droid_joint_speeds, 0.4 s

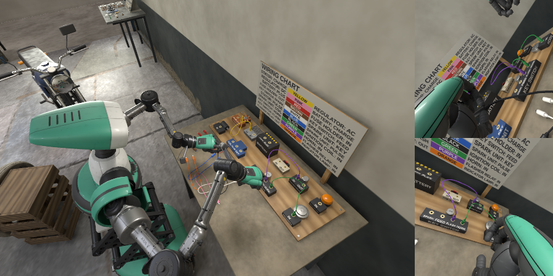R joints 121 76 -93 113 75 -77 54, 530 -322 222, 2 9 -100, 97 -26 0, 15, tips 17 26 107, 17 68 108, 6 44 74, -10 40 66, -21 39 60. L joints 100 31 -97 121 13 -65 72, 532 -62 156, 60 -8 -79, -64 54 -54, 0, tips 18 -37 105, 19 -57 107, 6 -45 63, -10 -42 56, -22 -42 51. Torso joints 205. Base. Camera 223 -692 984, 26 65 -72, 89 -45 -8

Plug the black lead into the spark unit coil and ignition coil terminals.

[0.00, 0.00, 0.00, 0.00, 0.00, 0.00, 0.00, 0.85, 0.000, 0.000, 0.000, 0.000, 0.000, 0.000, 0.000, 0.000, 0.000, 0.000, 0.000, 0.000, 0.000, 0.000, 0.000, 0.10, 0.18, -0.02, 0.05, -0.59, 0.31, 0.01, 1.00, 0.000, 0.000, 0.000, 0.000, 0.000, 0.000, 0.000, 0.000, 0.000, 0.000, 0.000, 0.000, 0.000, 0.000, 0.000, -0.001, 0.000, 0.000, 0.000]
